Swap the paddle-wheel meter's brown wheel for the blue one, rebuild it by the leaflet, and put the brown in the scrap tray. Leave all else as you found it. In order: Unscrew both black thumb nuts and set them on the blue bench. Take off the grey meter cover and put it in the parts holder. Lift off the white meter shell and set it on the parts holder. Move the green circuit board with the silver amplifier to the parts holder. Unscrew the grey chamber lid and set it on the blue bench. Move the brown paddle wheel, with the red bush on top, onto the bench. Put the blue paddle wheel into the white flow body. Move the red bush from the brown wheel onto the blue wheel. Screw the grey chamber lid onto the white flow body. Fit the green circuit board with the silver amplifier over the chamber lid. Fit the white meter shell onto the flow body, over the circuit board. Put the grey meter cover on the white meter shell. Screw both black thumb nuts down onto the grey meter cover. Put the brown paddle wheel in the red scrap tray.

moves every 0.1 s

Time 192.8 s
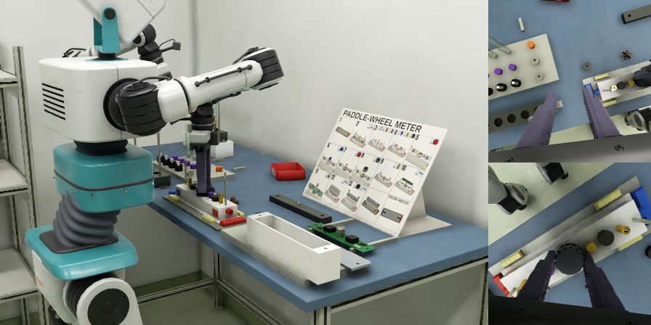C514 R471624659500600500515500599047e511533599 L446580708530594513539500408044e365542734

R500503500
hold
R500500500
hold
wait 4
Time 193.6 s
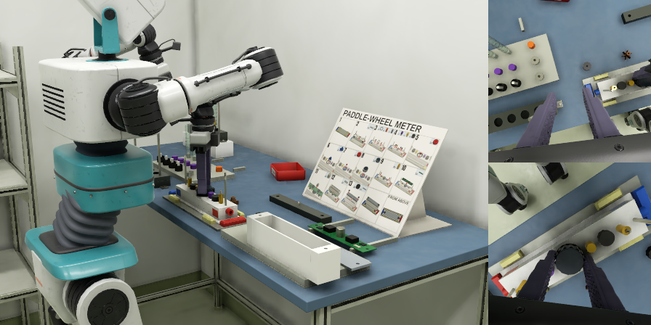C514 R471625659500600500515500599047e510533600 L446580708530594513539500408044e365542734

R499500499500508500500
R499500499500518500500
R499500499500533500500
R499500499500547500500
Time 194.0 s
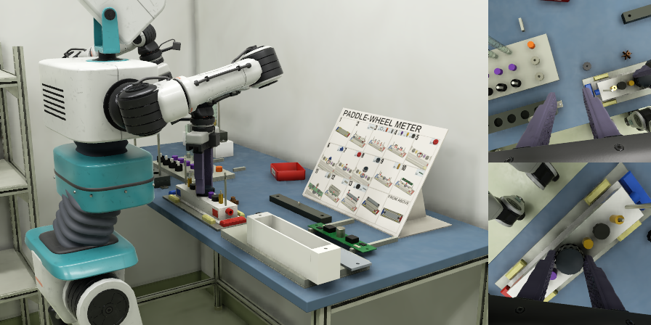C514 R471625659500600500543500590047e510532600 L447580708530594513539500408044e365542734

R499500500500554500500
R499500500500555500500e495489502
R499500500500555500500
R499500499500554500500
